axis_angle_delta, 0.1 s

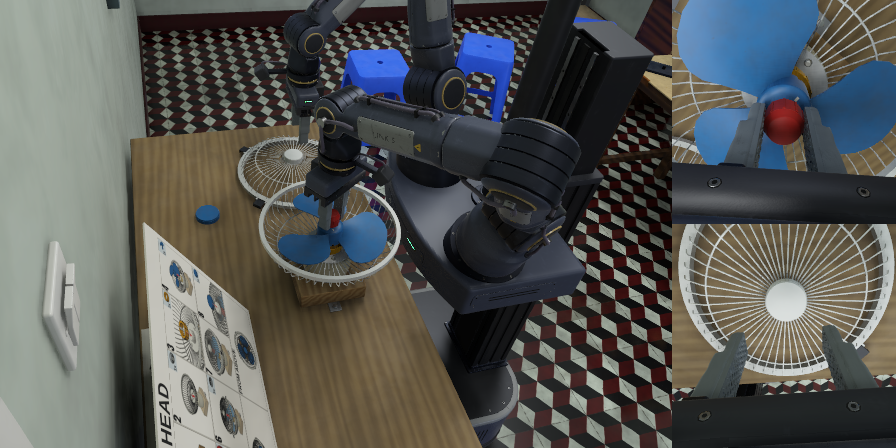R 357 -233 932, 1 0 -100, 1 -100 0, 59. L 374 95 970, 0 0 -100, 82 58 0, 29. Base. Camera 623 794 1678, -25 -67 -70, -96 27 9

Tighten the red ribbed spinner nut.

right position: 0.0 0.0 0.0
left position: 0.0 0.0 0.0; gripper: 4.5
